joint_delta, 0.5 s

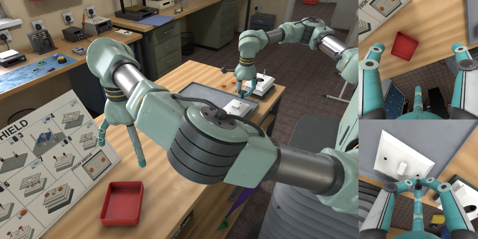R joints 100 51 -97 108 -118 108 -60, 476 -264 69, 0 0 -100, -13 -99 0, 11, tips 0 -13 147, 12 7 147, -12 7 146. L joints 121 37 -115 65 -105 118 -106, 579 329 220, 0 0 -100, 0 -100 0, 142, tips 0 82 147, 71 -41 147, -71 -41 147. Torso joints 304. Base. Camera 207 631 655, 45 -64 -62, -84 -54 -5

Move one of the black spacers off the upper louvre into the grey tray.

R475500498504489478516489t500505497i493495497m505497498 B500500500
